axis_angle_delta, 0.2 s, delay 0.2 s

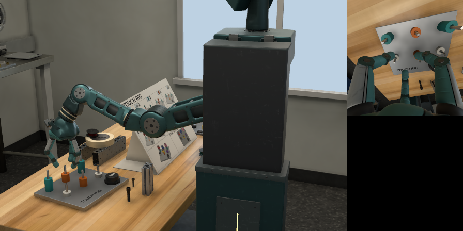R 35 627 117, 0 0 -100, 61 -79 0, 51, tips 0 -35 153, 29 17 153, -29 17 152. Base. Camera -1321 -200 780, 90 30 -31, 31 -95 -1

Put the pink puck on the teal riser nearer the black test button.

position: 6.1 2.7 7.3; rotation: -0.02 0.00 -1.00 15.5; gripper: 6.2; thumb: 0.0 -0.5 0.0; index: 0.4 0.3 0.0; middle: -0.5 0.3 0.0
base: 0.0 0.0 0.0
